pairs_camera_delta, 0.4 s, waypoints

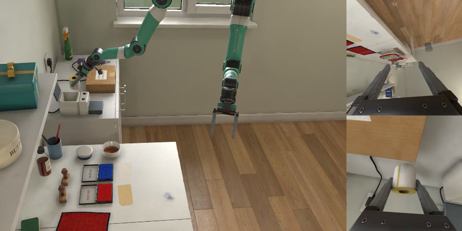R -588 -202 2104, -68 57 46, 6 67 -74, 59. L 213 79 1531, -19 91 -36, 98 16 -12, 80. Base. Camera 1169, 6 -81 -58

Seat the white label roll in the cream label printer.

R: position x=+17 y=-4 z=-35 rotation rx=+19.9 ry=-17.7 rz=-10.6 grip=-6 | L: position x=+0 y=+0 z=+0 | base forward=+0 left=+0 turn_left=+0.0
